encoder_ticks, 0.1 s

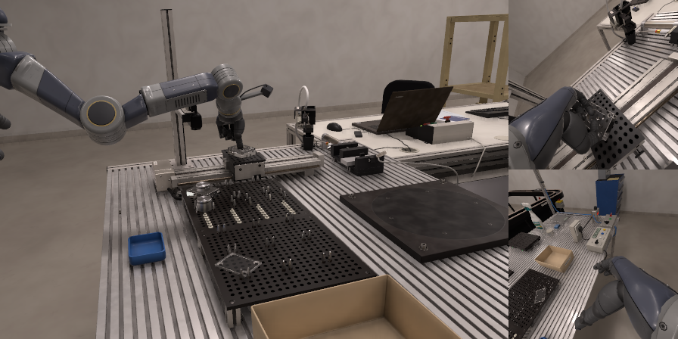R joints -60 77 58 105 -54 -88 25, 553 -74 311, 32 55 -77, 76 -64 -14, 96, tips 15 -12 123, 21 106 124, 4 106 125, -13 107 122, -28 104 102. L joints 22 63 39 44 -69 -85 76, 478 639 97, 7 5 -100, 56 -83 0, 3, tips 18 -33 106, 18 -59 108, 7 -44 69, -10 -41 61, -22 -40 55. Torso joints 581. Camera 1071 -367 430, -45 83 -32, 88 47 -3
1367,2920,2710,3247,1434,1049,2332,96,15,-12,123,21,106,124,4,106,125,-13,107,122,-28,104,102,2301,2766,2491,2551,1260,1085,2908,3,18,-33,106,18,-59,108,7,-44,69,-10,-41,61,-22,-40,55,581

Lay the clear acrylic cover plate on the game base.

1367,2920,2710,3247,1434,1049,2332,96,15,-12,123,21,106,124,4,106,125,-13,107,122,-28,104,102,2301,2767,2491,2551,1259,1085,2908,6,18,-30,106,18,-64,108,7,-43,73,-10,-40,65,-22,-40,56,581
